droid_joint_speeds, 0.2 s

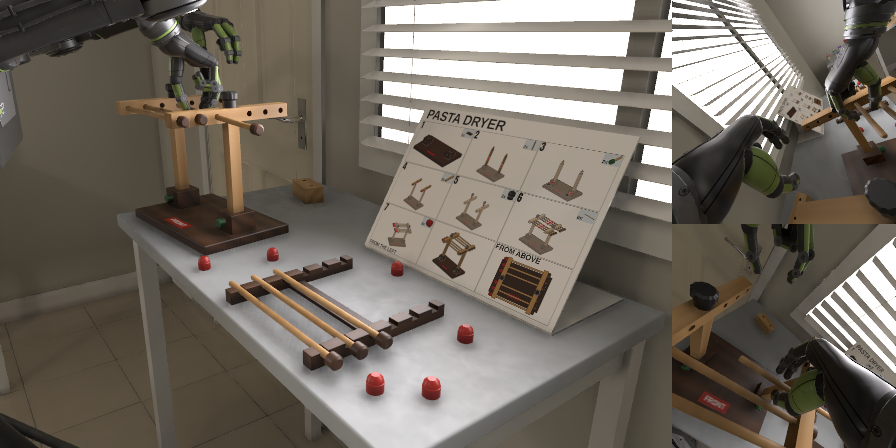R joints 108 15 -89 112 72 -82 80, 415 64 268, 0 -1 -100, 94 34 0, 22, tips 15 28 124, 23 65 125, 6 65 125, -10 40 66, -22 39 60. L joints 102 70 -86 102 124 -48 -30, 501 222 336, 24 -35 -91, -52 75 -42, 46, tips 15 -16 124, 23 -77 125, 6 -77 125, -10 -40 66, -21 -39 59. Torso joints 470. Base. Camera 257 -1054 401, 35 88 -33, 93 -37 0

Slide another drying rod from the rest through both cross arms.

[-0.03, 0.00, -0.02, 0.01, -0.04, 0.01, 0.02, 0.77, 0.000, 0.000, 0.000, 0.000, 0.000, 0.000, 0.000, 0.000, 0.000, 0.000, 0.000, 0.000, 0.000, 0.000, 0.000, 0.00, 0.00, 0.00, 0.00, 0.00, 0.00, 0.00, 0.52, 0.000, 0.000, 0.000, 0.000, 0.000, 0.000, 0.000, 0.000, 0.000, 0.000, 0.000, 0.000, 0.000, 0.000, 0.000, 0.000, 0.000, 0.000, 0.00]
